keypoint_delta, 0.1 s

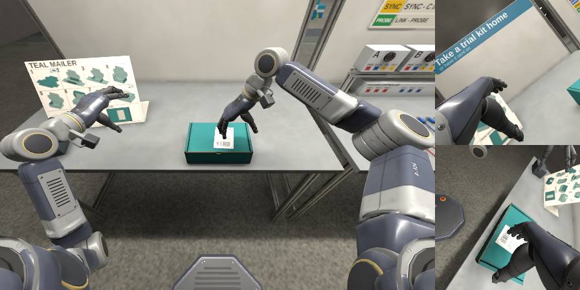R 77 391 399, 26 97 -1, -97 26 4, 95, tips 15 -8 124, 21 101 125, 4 102 125, -13 102 122, -27 100 105. L -319 327 429, 17 74 65, -18 67 -72, 96, tips 15 13 123, 21 -106 124, 4 -106 125, -12 -106 121, -28 -102 104. Base. Head 0 49. Camera 1399, 0 75 66, 100 0 0

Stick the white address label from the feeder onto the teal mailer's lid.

R553476495504498498495500498t500496499i500504499m500504500r500505500l499504498 L501500500t500500500i500500500m500500500r500501501l499498499 B500500500 E500500
